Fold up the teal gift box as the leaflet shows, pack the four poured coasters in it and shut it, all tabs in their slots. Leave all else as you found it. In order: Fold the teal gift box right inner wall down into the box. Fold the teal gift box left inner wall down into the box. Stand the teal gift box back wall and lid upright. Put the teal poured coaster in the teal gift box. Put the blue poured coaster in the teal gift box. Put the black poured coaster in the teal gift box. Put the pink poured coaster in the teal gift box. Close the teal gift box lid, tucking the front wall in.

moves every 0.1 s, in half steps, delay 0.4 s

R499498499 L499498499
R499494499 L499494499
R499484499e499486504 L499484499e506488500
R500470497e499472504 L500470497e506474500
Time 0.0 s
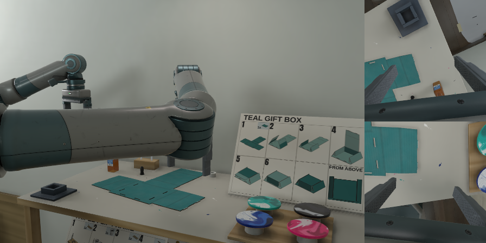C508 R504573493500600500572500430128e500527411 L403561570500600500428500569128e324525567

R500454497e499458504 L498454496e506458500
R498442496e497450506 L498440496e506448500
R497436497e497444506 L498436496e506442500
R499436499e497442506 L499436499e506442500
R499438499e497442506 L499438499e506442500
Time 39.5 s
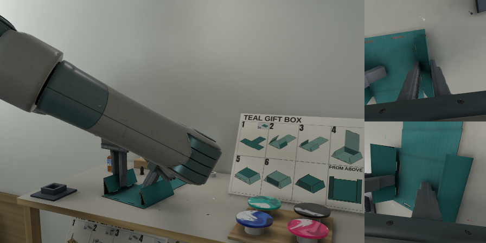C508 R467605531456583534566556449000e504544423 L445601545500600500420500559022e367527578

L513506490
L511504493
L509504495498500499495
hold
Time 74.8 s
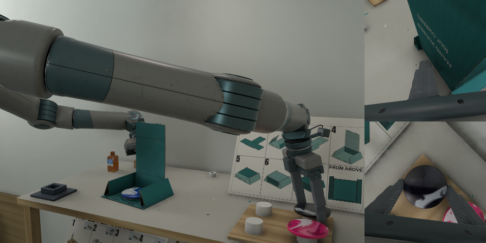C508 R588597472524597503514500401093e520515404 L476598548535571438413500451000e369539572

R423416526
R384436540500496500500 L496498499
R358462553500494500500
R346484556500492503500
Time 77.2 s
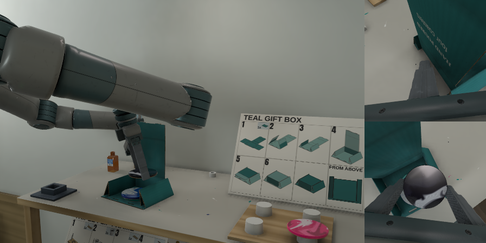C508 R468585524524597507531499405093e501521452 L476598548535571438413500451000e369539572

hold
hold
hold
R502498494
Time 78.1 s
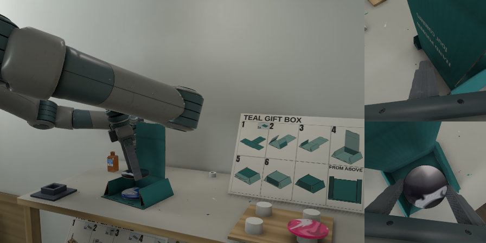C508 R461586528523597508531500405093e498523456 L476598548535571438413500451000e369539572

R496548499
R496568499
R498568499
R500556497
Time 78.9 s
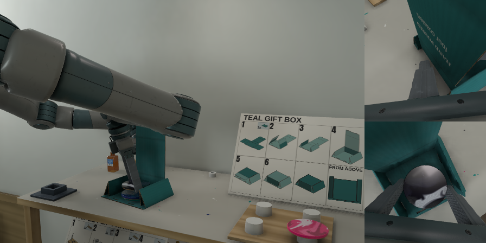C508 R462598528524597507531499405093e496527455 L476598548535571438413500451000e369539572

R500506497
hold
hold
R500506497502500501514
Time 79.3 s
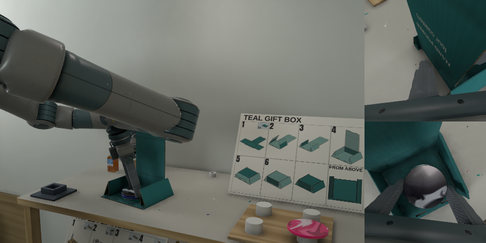C508 R462601528524597507531499405093e495530455 L476598548535571438413500451000e369539572

R500506497503500502510
hold
R500496497503500500500
R498486499
R497472500
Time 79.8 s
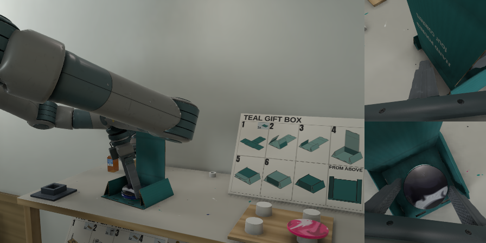C508 R462601528524597506531499405105e495530455 L476598548535571438413500451000e370539572

R496452502
R496434502
R513422487500500500505e519466492
R545420462500502500500
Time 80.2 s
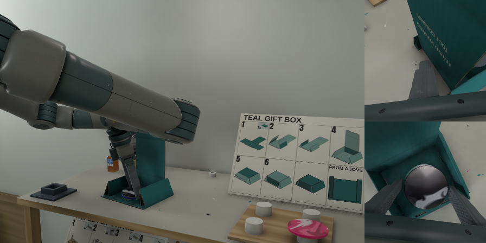C508 R462601528524597507531500405103e495530454 L476598548535571438413500451000e369539572

R588434432500504500500
R621456409500506500500
R640478394499506502503
R648488391499506502500
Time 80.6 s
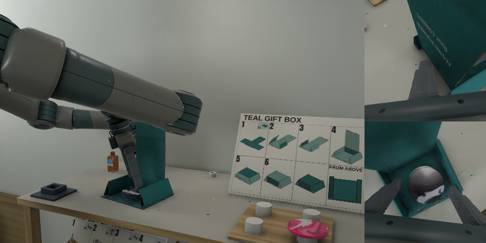C508 R462590528524597508531500405108e497525455 L476598548535571438413500451000e369539572

R650490392500508500500
R647486392500510500500
R644488392498510499500
R643490394498512499500
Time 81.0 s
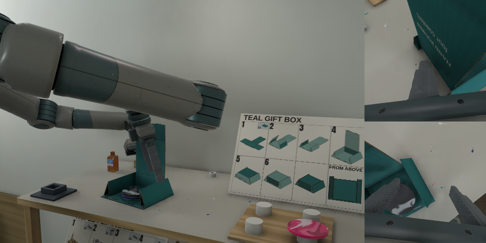C508 R483583513524597507528500404111e509519439 L476598548535571438413500451000e370539572

R640496394498514499504
R639498393500514500500
R637500392500514500497
R637500389501516498500
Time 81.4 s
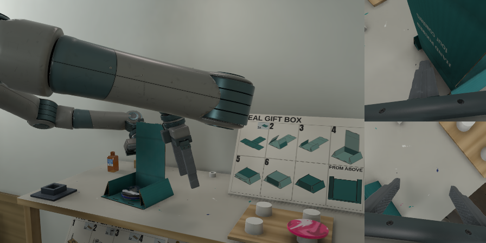C508 R509582495524597506523500403111e519514413 L476598548535571438413500451000e369539572

R637502389500516497500
R638504387498514499507
R637506389498512499500
R633506394
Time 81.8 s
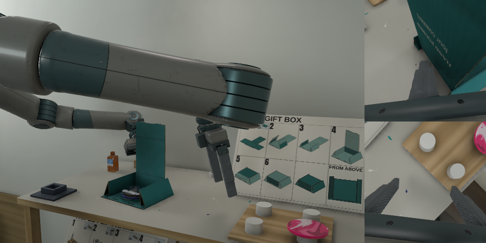C508 R533582477524597504515500401115e521511392 L476598548535571438413500451000e369539572

R620508407501506498500
R598506425
R567506448
R534502473
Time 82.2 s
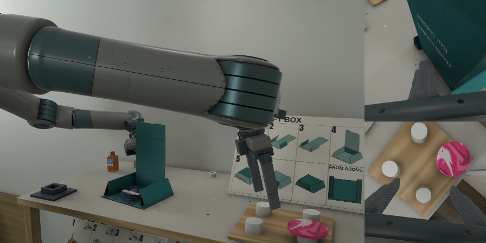C508 R557583458524597501507500400112e520508377 L476598548535571439413500450000e370539572

hold
hold
hold
hold
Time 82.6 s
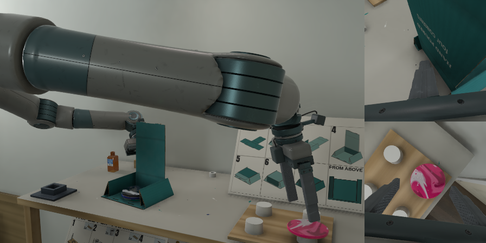C508 R574585446523597502505500400112e519507370 L476598548535571439413500451000e370539572

hold
R494496501
R493496502
hold
hold
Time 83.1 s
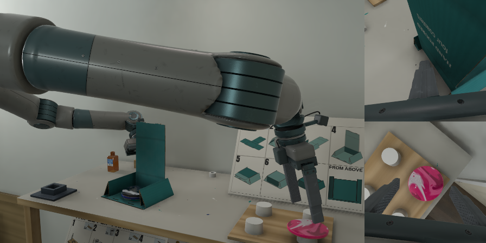C508 R575585446524597501505500400112e519507370 L476598548535571439413500451000e370539572

hold
R502526497
R506554492
R506568492
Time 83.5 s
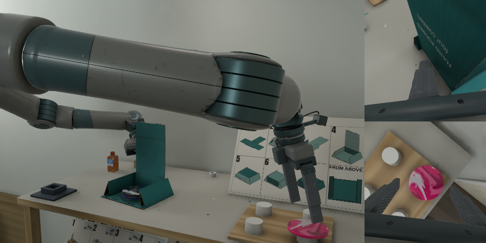C508 R574585446524597501505500400112e519507370 L476598548535571439413500451000e370539572

R502560497
R500538500
hold
hold
hold
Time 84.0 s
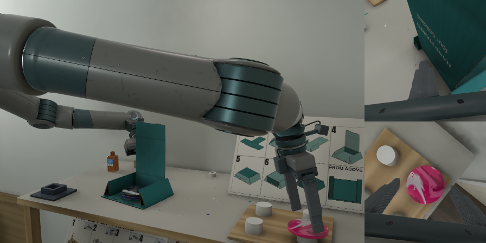C508 R575592445524597501505500400112e518510371 L476598548535571439413500451000e370539572

R497498500
hold
R497498500500500500474
hold
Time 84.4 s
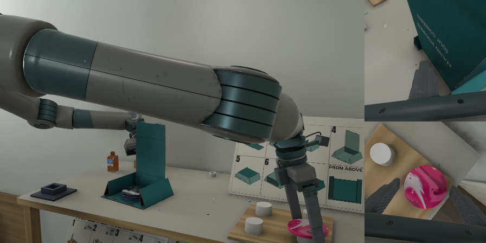C508 R575597445524597501505500400112e518512372 L476598548535571439413500451000e370539572

hold
hold
R494478501
R492446501498500499492
R471420518498498499500
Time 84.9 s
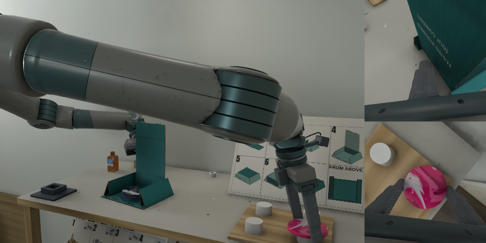C508 R575597445524597501505500400093e518512372 L476598548535571439413500451000e370539572

R435414546500494500500
R400434574500492500500
R374464591500490500500
R361486601500490500500
R355496605499488502500
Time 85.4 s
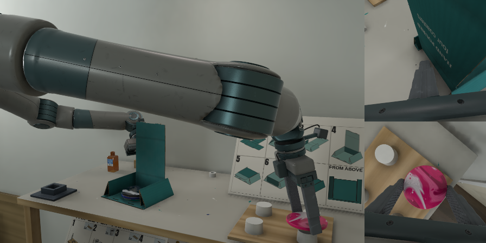C508 R574591446525597501506500400093e518510370 L476598548535571438413500451000e370539572

R354496606499488502500e510514590
R353496608499488502500
R354498606502490501500
R357498603502490501500
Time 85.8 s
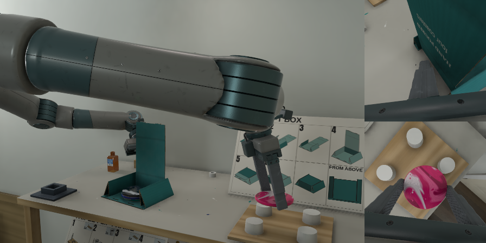C508 R555583460525597503511500401093e520509375 L476598548535571438413500451000e370539572

R359502600502488501500
R362502600500488500500
R360504598500488500500
R358504599500490500500
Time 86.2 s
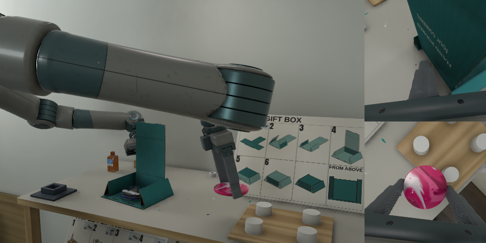C508 R530582478525597504517500402093e521512391 L476598548535571438413500451000e370539572

R355504599502490501500
R351502601502492501500
R352502599502492501500
R356502598500494500500
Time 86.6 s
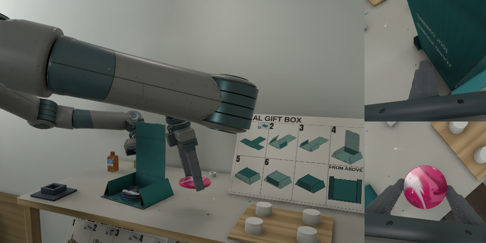C508 R507583495524597506524500403093e518516411 L476598548535571438413500451000e370539572

R375506590500494500500
R400510574
R435512550
R466506527
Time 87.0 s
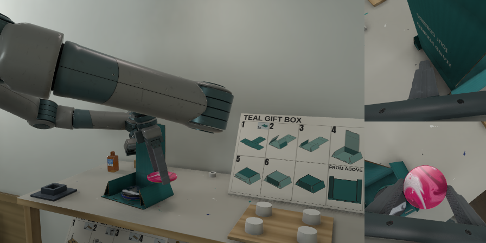C508 R481584512524597507529500404093e510520436 L476598548535571438413500451000e370539572

hold
hold
R500498497
hold
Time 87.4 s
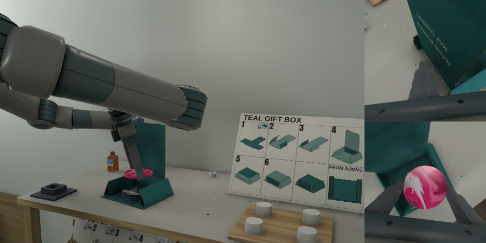C508 R463586526524597507531499405093e499522454 L476598548535571438413500451000e370539572

hold
hold
R501498496
R502498494
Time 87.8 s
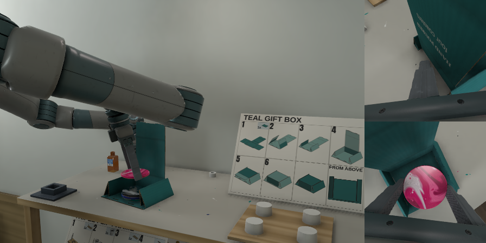C508 R461586527523597508531500405093e498522456 L476598548535571438413500451000e370539572

R502498494
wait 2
R500498497
hold
R501500498
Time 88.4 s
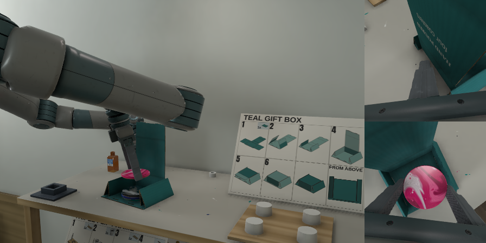C508 R462586527523597508531500405093e498522455 L476598548535571438413500451000e369539572

R500516503
R501536508
R501552508
R502556507
R503550502
R503540500
R501524498
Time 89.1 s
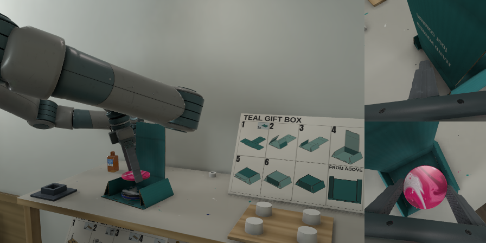C508 R462589528523597507531500405093e497524455 L476598548535571438413500451000e369539572

hold
R500506497
hold
hold
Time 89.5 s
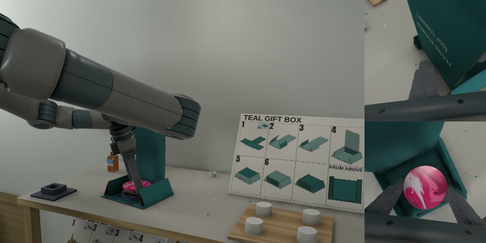C508 R462598529523597507531500405093e496528455 L476598548535571438413500451000e369539572

hold
hold
hold
hold
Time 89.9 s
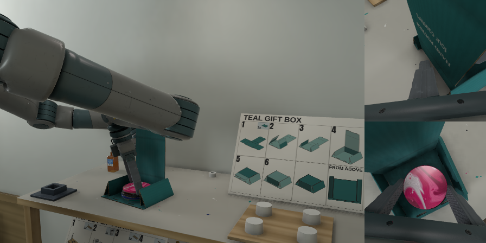C508 R463599529524597506531499405093e495528455 L476598548535571438413500451000e370539572

hold
R500504497504502501514
R500504497504502501510
hold
R498494499502500501500
R498482499
R497460500e504488501
R497438500503500500478
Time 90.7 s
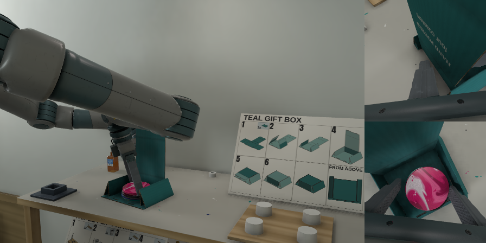C508 R463599529524597507530499405103e495528455 L476598548535571438413500451000e370539572

R493404492505512504500 L499496494
R489370481508530509483e530422501 L497498490500502500500
R494346482508552509500e530376514 L497498490
R503334492505572504491e517328534 L499498492
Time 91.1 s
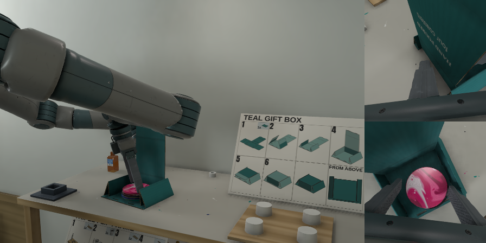C508 R463595529523597507531499405089e496527455 L476598548535571438413500451000e370539572

R514334511499586494500e490296554
R528338530493592489495e458278566
R543356549488588486500e432304569
R557380566488578486500e416352571
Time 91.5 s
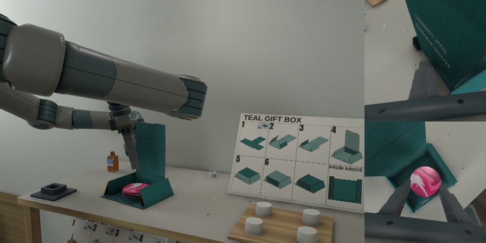C508 R462574527521597507512505401055e500516456 L476598547534571438413500451000e370539572

R561416571489560488500e415418568
R559456567493540492500
R547486550497522495500
R529498528
